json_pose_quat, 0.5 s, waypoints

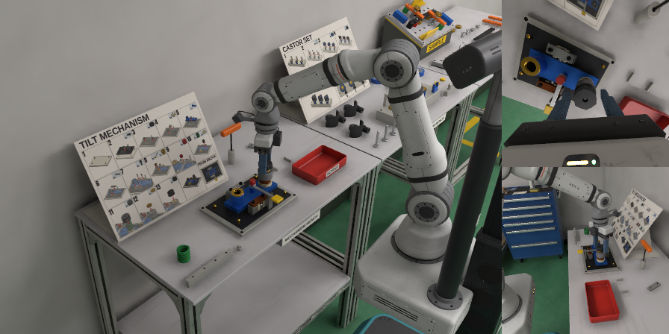R 525 126 113, 1 0 -100, 43 -90 0, 58. Camera -321 1263 1081, 51 -64 -57, -78 -62 0
{"arm": {"position": [0.525, 0.126, 0.113], "rotation": [0.001, -0.975, -0.221, -0.003], "gripper": 0.058}}

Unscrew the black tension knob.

{"arm": {"position": [0.524, 0.126, 0.110], "rotation": [0.001, -0.975, -0.222, -0.004], "gripper": 0.029}}
